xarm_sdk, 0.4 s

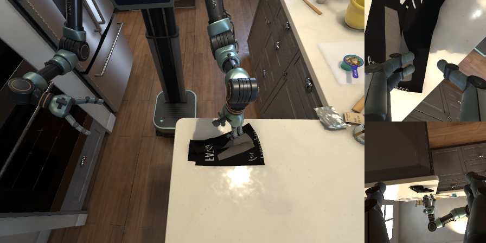R 546 -201 1029, 1 72 -69, -100 6 5, 126, tips 0 -75 145, 12 74 147, -12 74 147. L 569 354 980, 3 -1 -100, -86 -52 -2, 37, tips 0 28 145, 12 -26 146, -12 -25 146. Camera 859 242 1586, -47 -11 -88, -6 99 -9
right.set_servo_cartesian([545.5, -201.3, 1028.8, 175.8, 46.0, -96.7])
right.set_gripper_position(850)
right.move_thumb(0.0, -74.8, 145.1)
right.move_index(11.5, 73.7, 146.7)
right.move_middle(-11.5, 73.7, 146.7)
left.set_servo_cartesian([569.1, 354.1, 979.9, -178.7, -1.5, -58.9])
left.set_gripper_position(247)
left.move_thumb(0.0, 28.3, 144.7)
left.move_index(11.5, -25.7, 146.1)
left.move_middle(-11.5, -25.2, 145.9)

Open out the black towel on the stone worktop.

right.set_servo_cartesian([545.7, -201.5, 1028.7, 175.8, 46.0, -96.7])
right.move_thumb(0.0, -75.6, 145.0)
right.move_index(11.5, 73.6, 146.8)
right.move_middle(-11.5, 73.6, 146.8)
left.set_servo_cartesian([560.5, 354.1, 976.2, -179.1, -0.8, -63.9])
left.set_gripper_position(268)
left.move_thumb(0.0, 28.9, 145.7)
left.move_index(11.5, -28.2, 147.0)
left.move_middle(-11.5, -27.7, 146.9)
